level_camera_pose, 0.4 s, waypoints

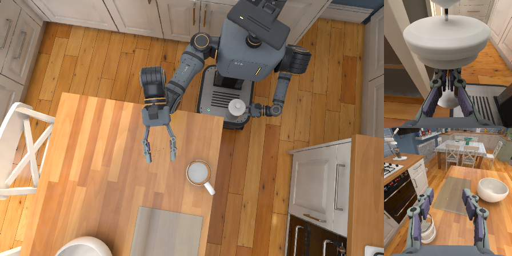R -91 726 45, 9 25 -96, -100 0 -9, 58. L 261 1407 357, -96 26 7, 7 0 100, 4. Camera 2062, 0 98 18, 100 0 0
R477681261509525404400500491058 L565852339404526507507500600004

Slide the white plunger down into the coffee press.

R477682261509526404400500490058 L565825339404526507507500600000
